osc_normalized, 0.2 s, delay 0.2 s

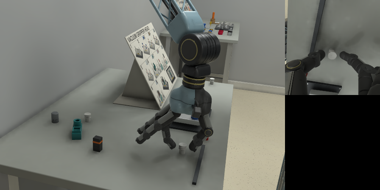R 263 334 34, 6 2 -100, 92 39 6, 37, tips 0 -31 176, 30 124 157, 0 29 178, -30 122 159. Base. Camera 50 1141 488, 37 -86 -35, -91 -41 5

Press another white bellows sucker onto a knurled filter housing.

[0.002, -0.004, -0.001, 0.000, 0.000, 0.000, 0.52, 0.000, 0.000, 0.000, 0.000, 0.000, 0.000, 0.000, 0.000, 0.000, 0.000, 0.000, 0.000, 0.000, 0.000, 0.000]
